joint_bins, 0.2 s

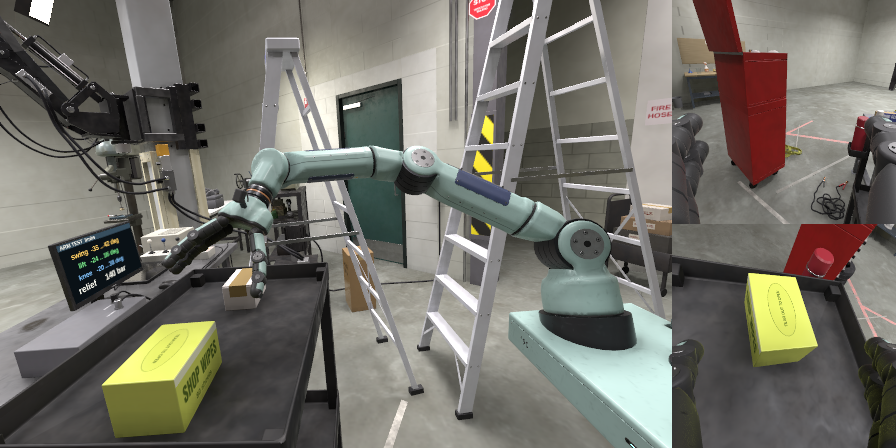R joints 7 52 26 45 -20 71 -9, 852 -88 1231, 37 65 -67, 93 -26 26, 152, tips 0 -92 177, 15 90 178, -15 90 178. L joints 3 -48 -24 144 -39 -12 103, 393 489 1390, 97 21 -7, 22 -97 8, 152, tips 0 92 177, 15 -91 178, -15 -91 178. Torso joints 580. Camera 612 491 1435, 0 -98 -21, -100 2 -7

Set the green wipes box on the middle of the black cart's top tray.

116 145 121 95 119 147 123 255 128 128 128 128 128 128 128 128 128 128 128 128 128 128 128 128 255 128 128 128 128 128 128 128 128 128 128
